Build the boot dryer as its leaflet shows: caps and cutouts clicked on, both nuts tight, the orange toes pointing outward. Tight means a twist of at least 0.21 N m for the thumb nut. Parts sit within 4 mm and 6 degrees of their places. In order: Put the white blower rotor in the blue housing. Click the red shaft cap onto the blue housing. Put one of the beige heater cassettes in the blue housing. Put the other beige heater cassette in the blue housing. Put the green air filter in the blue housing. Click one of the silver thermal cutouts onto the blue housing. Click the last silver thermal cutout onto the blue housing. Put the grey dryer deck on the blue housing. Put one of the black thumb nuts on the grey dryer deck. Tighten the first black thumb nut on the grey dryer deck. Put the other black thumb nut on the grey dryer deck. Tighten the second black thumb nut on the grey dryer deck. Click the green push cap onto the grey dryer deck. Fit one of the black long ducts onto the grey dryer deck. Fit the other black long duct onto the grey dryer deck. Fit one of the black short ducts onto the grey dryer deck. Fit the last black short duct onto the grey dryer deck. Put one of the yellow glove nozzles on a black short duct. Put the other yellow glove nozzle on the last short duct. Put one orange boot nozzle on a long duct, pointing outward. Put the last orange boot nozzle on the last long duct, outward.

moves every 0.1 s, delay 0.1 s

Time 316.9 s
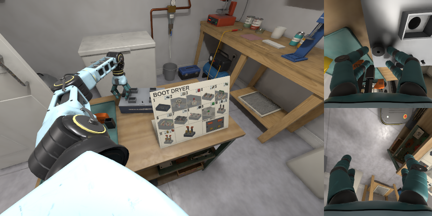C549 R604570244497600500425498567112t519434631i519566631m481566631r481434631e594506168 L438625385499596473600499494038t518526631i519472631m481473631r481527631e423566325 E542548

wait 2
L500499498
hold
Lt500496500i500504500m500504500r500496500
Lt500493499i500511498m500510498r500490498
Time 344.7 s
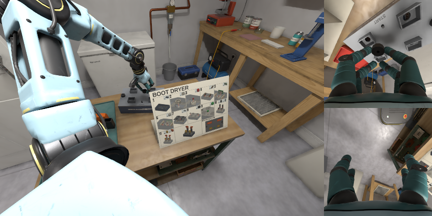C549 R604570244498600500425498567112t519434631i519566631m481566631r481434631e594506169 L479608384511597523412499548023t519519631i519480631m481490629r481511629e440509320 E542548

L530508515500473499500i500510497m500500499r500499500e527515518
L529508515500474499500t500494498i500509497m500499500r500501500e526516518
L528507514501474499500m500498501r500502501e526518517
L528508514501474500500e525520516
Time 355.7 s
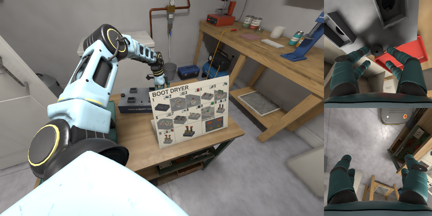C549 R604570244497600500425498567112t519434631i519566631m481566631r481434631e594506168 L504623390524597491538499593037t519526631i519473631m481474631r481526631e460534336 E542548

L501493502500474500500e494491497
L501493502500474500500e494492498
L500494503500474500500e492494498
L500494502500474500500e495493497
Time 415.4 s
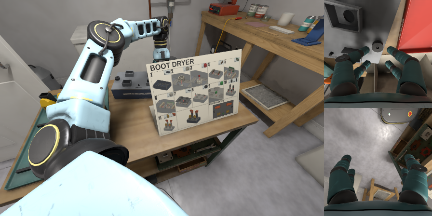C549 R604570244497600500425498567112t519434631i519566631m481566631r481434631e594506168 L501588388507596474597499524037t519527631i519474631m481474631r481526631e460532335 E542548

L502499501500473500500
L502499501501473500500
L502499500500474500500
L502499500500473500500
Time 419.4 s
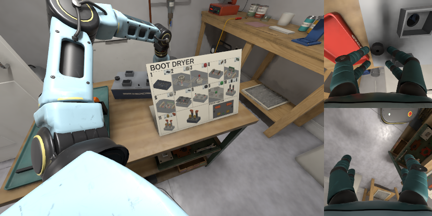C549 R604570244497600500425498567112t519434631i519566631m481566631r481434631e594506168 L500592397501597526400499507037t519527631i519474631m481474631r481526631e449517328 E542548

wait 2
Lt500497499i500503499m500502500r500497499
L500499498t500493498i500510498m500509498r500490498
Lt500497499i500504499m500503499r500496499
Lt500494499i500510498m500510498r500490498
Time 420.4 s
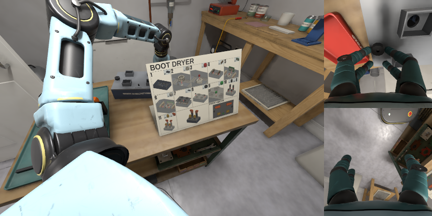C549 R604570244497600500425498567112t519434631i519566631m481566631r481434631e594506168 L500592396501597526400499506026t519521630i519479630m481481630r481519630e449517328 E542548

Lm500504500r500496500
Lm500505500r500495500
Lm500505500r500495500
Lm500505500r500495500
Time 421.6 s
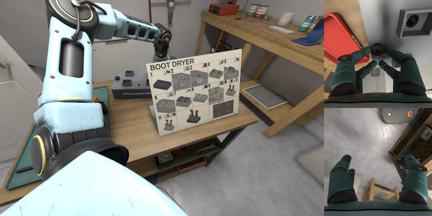C549 R604570244497600500425498567112t519434631i519566631m481566631r481434631e594506168 L500592396501597526400499508024t519519631i519479631m481492630r481508630e449517328 E542548

L502499498500525500500t499489496m500514493
L501499498500526500500
L501499498500527500500
L502499498500527500500
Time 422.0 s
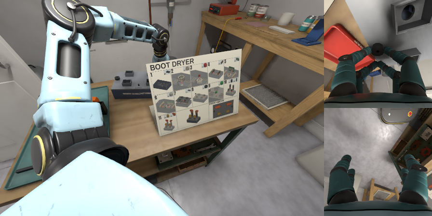C549 R604570244497600500425498567112t519434631i519566631m481566631r481434631e594506168 L501592396507597525405499532021t519518630i519480631m481494628r481505629e446519328 E542548

L502499498500527500500
L502499498500527500500
L501499498500527500500
L501499497501527500500
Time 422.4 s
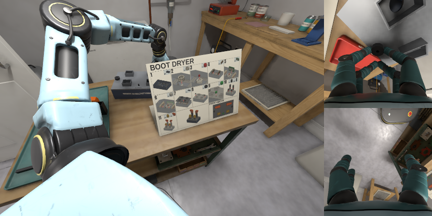C549 R604570244497600500425498567112t519434631i519566631m481566631r481434631e594506168 L502592396514597521419499558021t518518630i519480631m481494628r481505629e443522329 E542548

L501499497501527500500
L501499497500526500500
L500499497500526500500
L500499496500526500500
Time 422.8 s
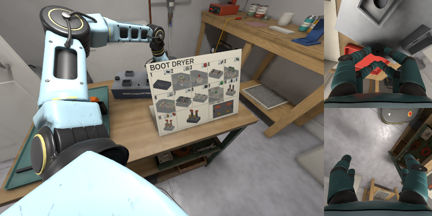C549 R604570244497600500425498567112t519434631i519566631m481566631r481434631e594506168 L503592395520597517438499579021t518518630i519480631m481494628r481505629e441525330 E542548

L500499496500527499500
L500499496500527500500
L500499497500527500500
L500498497500527500500
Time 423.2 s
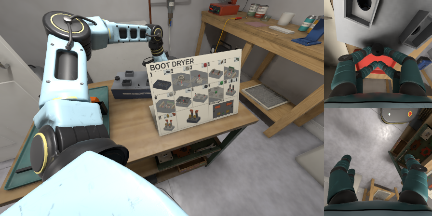C549 R604570244497600500425498567112t519434631i519566631m481566631r481434631e594506168 L504592394524597510463499593021t518518630i519480631m481494628r481505629e441527331 E542548

L500499497500527500500
L500498496500527500500
L499499496501527500500
L499499496501527500500i499520492e506508505
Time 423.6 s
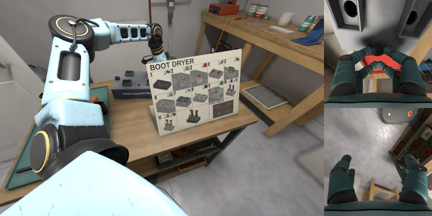C549 R604570244497600500425498567112t519434631i519566631m481566631r481434631e594506168 L505592392526597503491500600021t518518630i519480631m481494628r481505629e442529332 E542548

L499499497500526500500i499520492
L499499497500526500500i498520492
L499498497500526500500i498520492
L498498497500527500500i498520492
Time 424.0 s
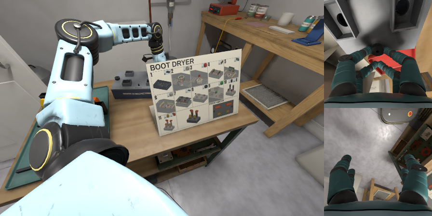C549 R604570244497600500425498567112t519434631i519566631m481566631r481434631e594506168 L505592391526597495520499598021t518518630i519480631m481494628r481505629e444531333 E542548

L498499497500527500500i498520492e514500503
L498499497500527500500t501490497i498520492e515499503
L498499497501527500500i498520492e515500503
L498499497501527500500i498520492
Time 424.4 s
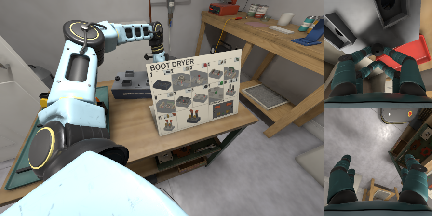C549 R604570244497600500425498567112t519434631i519566631m481566631r481434631e594506169 L504592390523596488547500588021t518518630i519480631m481494628r481505629e447532334 E542548

L498499497501527500500i498520492
L497499497500526500500i498520492
L497499498500526500500i498520492
L497499498500527500500i498520492
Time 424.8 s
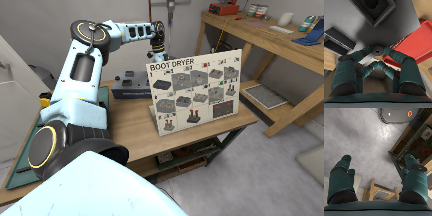C549 R604570244497600500425498567112t519434631i519566631m481566631r481434631e594506169 L504592389520596483568499574021t519518630i519480631m481494628r481505629e451532335 E542548

L496499498500527500500i498521492
L496499498500527500500i498520492
L496499498501526500500i498520492
L496499498501527500500i498520492
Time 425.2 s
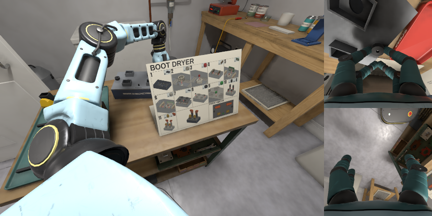C549 R604570244497600500425498567112t519434631i519566631m481566631r481434631e594506169 L503592388514596477588499548021t519518630i519481631m481494628r481505629e455533336 E542548

L496499498501527500500t500489496i498520492
L496499499500527500500i498520492
L496499499500526500500i498520492
L496499499500526500500i498520492
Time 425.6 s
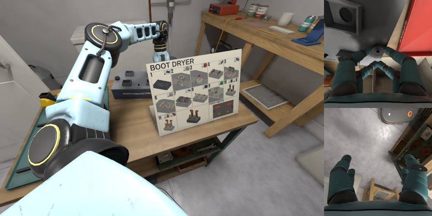C549 R604570244497600500425498567112t519434631i519566631m481566631r481434631e594506168 L501592387507596474598499521021t519518630i519481631m481494628r481505629e458534336 E542548

L496499499500526501500i498520492
L496499499501527501500i498520492
L496499499501526501500i498519492
L497499500501519500500i498519492
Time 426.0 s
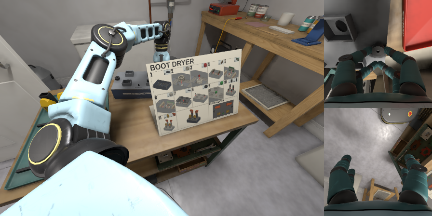C549 R604570244497600500425498567112t519434631i519566631m481566631r481434631e594506168 L500592387499596473600499493021t519519630i519481631m481494628r481505629e462534336 E542548

Li498519492
L499499500500504500500i498519492
L499499499i498519492
Li498519492
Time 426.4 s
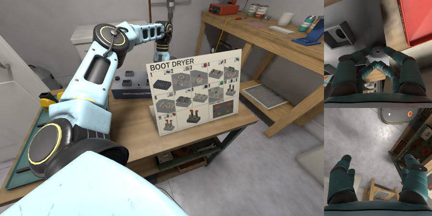C549 R604570244497600500425498567112t519434631i519566631m481566631r481434631e594506168 L499592387495597474597499477021t519519630i519481631m481494628r481505629e463534336 E542548

Li498519492
L499499499500501500500i498519492
L498499500500507500500i498519492
L497499500500515500500i498519492
L497499500500521500500i498519492
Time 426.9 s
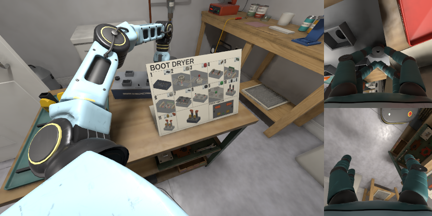C549 R604570244497600500425498567112t519434631i519566631m481566631r481434631e594506168 L499592387494596474596499473021t519519630i519481631m481494628r481505629e463534336 E542548

L497499500501524500500i498519492
L497499501501525500500i498519492
L497499501500526500500i498519492
L497499501500526500500i498519492
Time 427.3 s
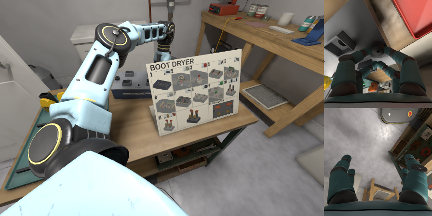C549 R604570244497600500425498567112t519434631i519566631m481566631r481434631e594506168 L498592388488597477586499450021t519519630i519481631m481494628r481505629e464534336 E542548

L497499501500526500500i498519492
L497499501500526500500i498519492
L497500501500526500500i498519492
L497500501500526500500i498519492
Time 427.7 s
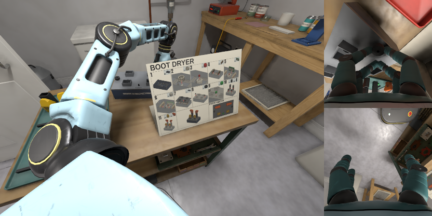C549 R604570244497600500425498567112t519434631i519566631m481566631r481434631e594506168 L497592388482596481569499427021t519519630i519481631m481494628r481505629e464533335 E542548

L498500501500526500500i498519492
L498499501500525500500i498519492
L498499501500524500500i498519492e495500500
L498499501500518500500i498519492
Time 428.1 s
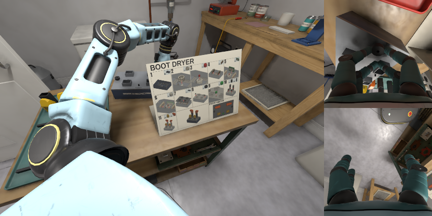C549 R604570244497600500425498567112t519434631i519566631m481566631r481434631e594506168 L496592389477596487546499411021t519519630i519481631m481494628r481505629e464532335 E542548

Li498519492
Li498519492
Li498519492
Li498519492
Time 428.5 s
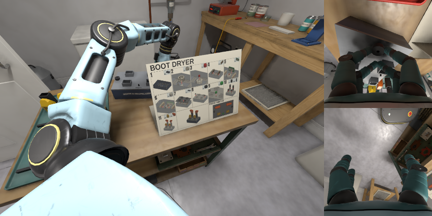C549 R604570244497600500425498567112t519434631i519566631m481566631r481434631e594506168 L496592390475596490535499406021t519519630i519481631m481494628r481505629e462532335 E542548

Li498519492
L500499499501501500500i498519492
L500499500501507500500i498519492
L499499501500514500500i498519492
L499499502500519500500i498519492
L499500502500522500500i498519492
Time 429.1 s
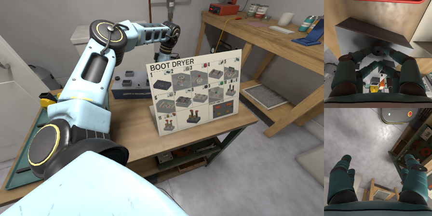C549 R604570244497600500425498567112t519434631i519566631m481566631r481434631e594506168 L496592390475596491529499404021t519519630i519481631m481494628r481505629e462532335 E542548

L499499501500523500500i498519492
L499499501500523499500i498519492
L499499502500523500500i498519492
L500500502500524500500i498519492
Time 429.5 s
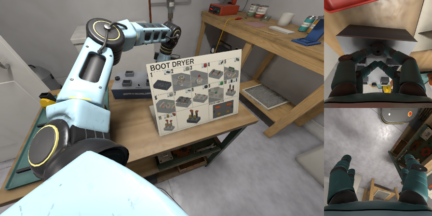C549 R604570244497600500425498567112t519434631i519566631m481566631r481434631e594506168 L496592391474596497506499400021t519519630i519481630m481494628r481505629e460531335 E542548

L500499502500524500500i498519492
L500499502500524500500i498519492
L500499502500523500500i498519492
L500499502500523500500i498519492
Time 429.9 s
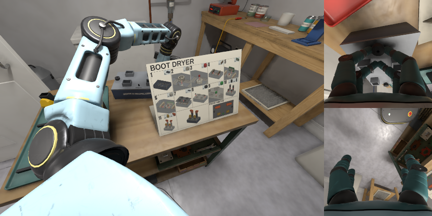C549 R604570244497600500425498567112t519434631i519566631m481566631r481434631e594506168 L496592392474596504480499402021t519519630i519481630m481494628r481505629e458530335 E542548

L500499502500523500500i498519492
L500499502500522500500i498519492
L500499501500516499500i498519492
Li498519492
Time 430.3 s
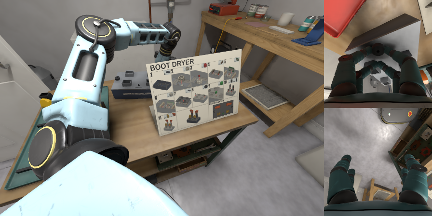C549 R604570244497600500425498567112t519434631i519566631m481566631r481434631e594506168 L496592394475596510456499410021t519519630i519481630m481494628r481505629e455529334 E542548

Li498519492
Li498519492
Li498519492
Li498519492
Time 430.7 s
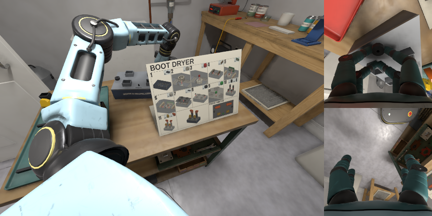C549 R604570244497600500425498567112t519434631i519566631m481566631r481434631e594506168 L496592394477597512449499414023t519519630i519480631m481494629r481506629e454529334 E542548

Lt500491497i498514495m500510495r500490495
Lt500497499i499505498m500503498r500497498
L499499499t500501500i500499500m500499500r500501500
Lt500503500i500497500m500497500r500503500
Lt500505500i500495500m500495500r500505500
Lt500509500i500491500m500485501r500516501
Lt499506500i500494500m500484502r500516502
Lt499501501i500498501r500514502
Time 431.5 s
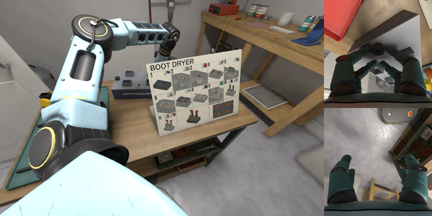C549 R604570244497600500425498567112t519434631i519566631m481566631r481434631e594506168 L496592394477597512449499414036t519526631i519474631m481485629r481515630e454529334 E542548

Li500501500m500492501
hold
Li500501500r500502500
hold
Lr500501500
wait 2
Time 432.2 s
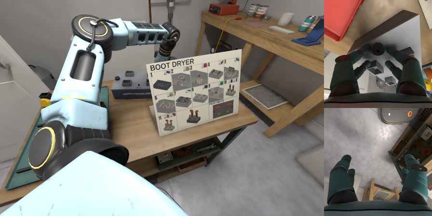C549 R604570244497600500425498567112t519434631i519566631m481566631r481434631e594506168 L496592394477597512449499414035t518526631i519474631m481475631r481526631e454529334 E542548

L499497499
L499495498
L499492498
L500490498500499500500
L500490498500492500500e504501501
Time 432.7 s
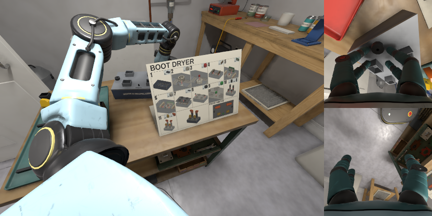C549 R604570244497600500425498567112t519434631i519566631m481566631r481434631e594506168 L496591394477597512449499414035t518526631i519474631m481475631r481526631e454529334 E542548

L500492497500484500500e508502501
L499495497500478501500
L499497496500475500500
L499498496500474500500
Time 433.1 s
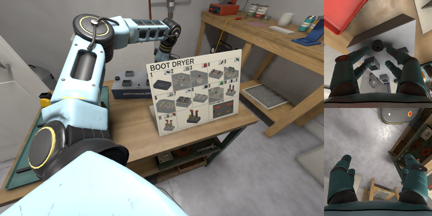C549 R604570244497600500425498567112t519434631i519566631m481566631r481434631e594506168 L496589393475597508464499407035t518526631i519474631m481474631r481526631e455529334 E542548

L498499496500474500500
L499500496500474500500
L499500496500473501500
L500500495501473500500
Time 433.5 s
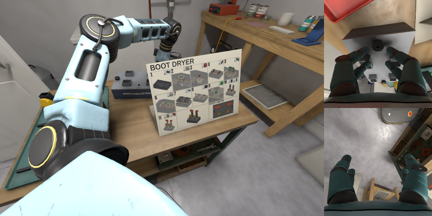C549 R604570244497600500425498567112t519434631i519566631m481566631r481434631e594506168 L495588392474597501492498400035t518526631i519474631m481474631r481526631e458529334 E542548

L500499495501473500500
L500499495500474500500
L500499496500474500500
L501499496500474500500
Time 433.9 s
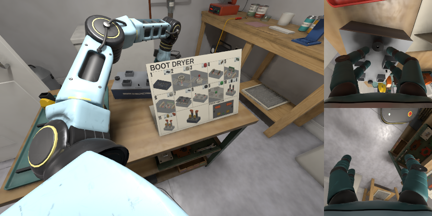C549 R604570244497600500425498567112t519434631i519566631m481566631r481434631e594506168 L496588390475597493521499402035t518526631i519474631m481474631r481526631e461529334 E542548

L501499496500473500500
L501499496500473500500
L502499496500473500500
L502499496500474500500
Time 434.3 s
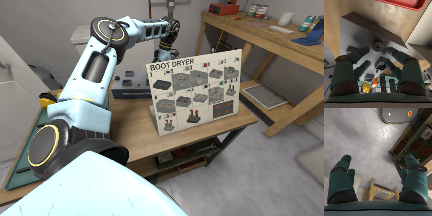C549 R604570244497600500425498567112t519434631i519566631m481566631r481434631e594506168 L496588389478597486548499412035t518526631i519474631m481474631r481526631e463530335 E542548

L502499496500474500500
L502500497500474500500
L502499497500473500500
L501500497500473500500e501507502
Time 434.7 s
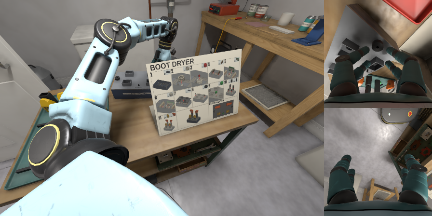C549 R604570244497600500425498567112t519434631i519566631m481566631r481434631e594506168 L497588388482596480571499429035t518526631i519474631m481474631r481526631e465531335 E542548

L501499497500473500500e499506502
L501500497500474500500
L502499498500474500500
L503499498500474500500
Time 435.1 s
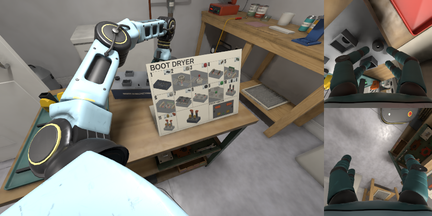C549 R604570244497600500425498567112t519434631i519566631m481566631r481434631e594506168 L498588388489596476588499453035t518526631i519474631m481474631r481526631e464533335 E542548

L503499498500473500500
L503499498500473500500
L502499498500473500500
L502499498500474500500
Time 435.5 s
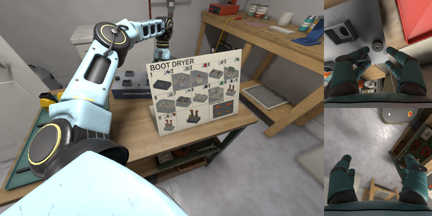C549 R604570244497600500425498567112t519434631i519566631m481566631r481434631e594506168 L500588387496596474598499480035t518526631i519474631m481474631r481526631e463533335 E542548

L502500498500474500500
L503500499500474500500
L503499499500473500500
L503499500500473500500
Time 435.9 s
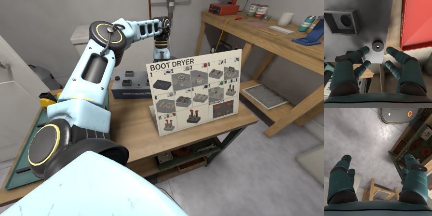C549 R604570244497600500425498567112t519434631i519566631m481566631r481434631e594506168 L501588387503596474600499508035t518526631i519474631m481474631r481526631e461533335 E542548

L503499500500473500500
L502499500500473500500
L503499500500473500500
L502499501500474500500
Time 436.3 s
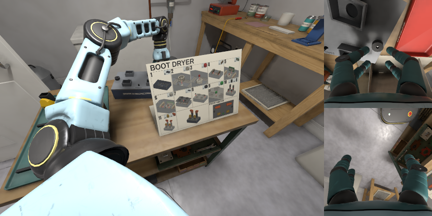C549 R604570244497600500425498567112t519434631i519566631m481566631r481434631e594506168 L502588388511596476593499537035t518526631i519474631m481474631r481526631e458532335 E542548

L502499501500474500500e488500499
L502499501500474500500
L502499500501473500500
L502499500501473500500
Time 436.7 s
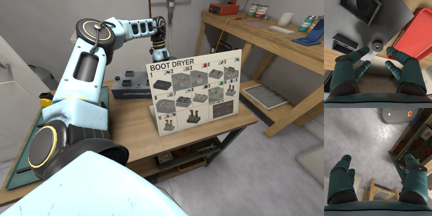C549 R604570244497600500425498567112t519434631i519566631m481566631r481434631e594506168 L503589389517596480579500562035t518526631i519474631m481474631r481526631e454531335 E542548

L502499501500473499500
L501499501500474499500
L501499502500474500500
L501499502500474500500
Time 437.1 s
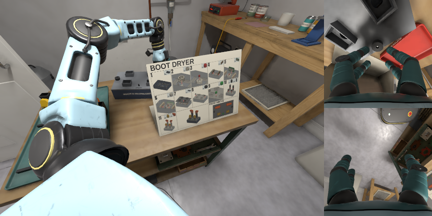C549 R604570244497600500425498567112t519434631i519566631m481566631r481434631e594506168 L504589389522596486557499582035t518526631i519474631m481474631r481526631e450530334 E542548

L501499502500473500500
L500499502500473500500
L500499501500473500500
L500499501500474500500
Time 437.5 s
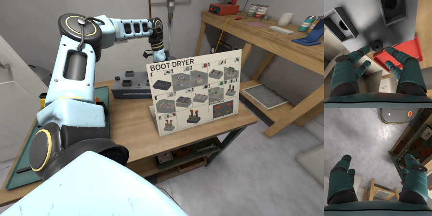C549 R604570244497600500425498567112t519434631i519566631m481566631r481434631e594506168 L505589391525597493531499595035t518526631i519474631m481474631r481526631e447528333 E542548

L500500501500474500500
L499500502500474500500
L499499502500473500500
L499499502500473500500e495497497
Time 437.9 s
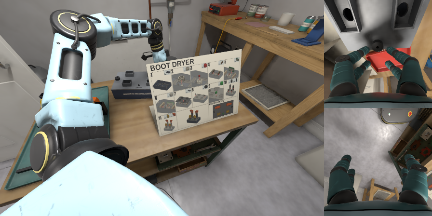C549 R604570244497600500425498567112t519434631i519566631m481566631r481434631e594506168 L505589392526597500503499600035t518526631i519474631m481474631r481526631e444526331 E542548

L499499502500473500500
L499499502500474500500
L498499502500474500500
L498499502500474500500
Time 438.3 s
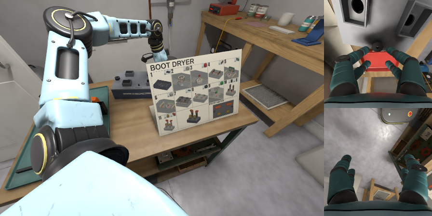C549 R604570244497600500425498567112t519434631i519566631m481566631r481434631e594506168 L504589393525597507474499597035t518526631i519474631m481474631r481526631e443525330 E542548

L498498502501474500500
L498499501501473500500
L498498501500473500500
L498499501500473500500
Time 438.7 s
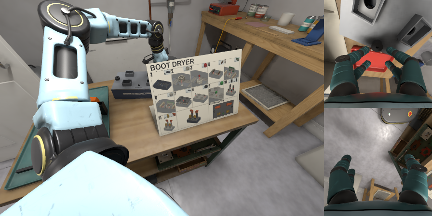C549 R604570244497600500425498567112t519434631i519566631m481566631r481434631e594506168 L504588394522596515448499585035t518526631i519474631m481474631r481526631e443522329 E542548

L498499501500474500500
L498500501500474500500
L497500501500474500500
L497502501500473500500
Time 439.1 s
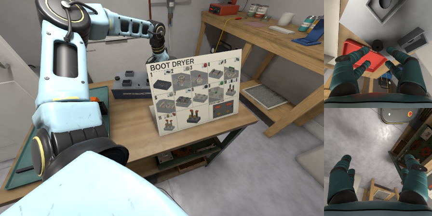C549 R604570244497600500425498567112t519434631i519566631m481566631r481434631e594506168 L503589395517597520426499567035t518526631i519474631m481474631r481526631e444519328 E542548

L496504501500473500500
L497505500500473500500e510496499
L496506500500474500500e507500502
L496507500500474500500e505503503
